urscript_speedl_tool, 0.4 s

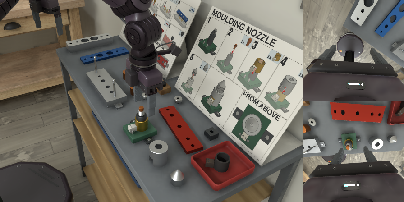R -15 492 635, 0 100 0, 49 0 -87, 64. L -397 482 1103, 0 100 0, 85 0 -53, 110. Base. Camera 611, 1 60 80, 100 -1 0

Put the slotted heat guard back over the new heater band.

speedl(in_tool([-0.014, 0.128, 0.013, 0.00, 0.00, 0.02]), a=5) # right
rq_move(108) # right
speedl(in_tool([0.000, 0.000, 0.000, 0.00, 0.00, 0.00]), a=5) # left
rq_move(0) # left
set_base([0.000, 0.000, 0.000])
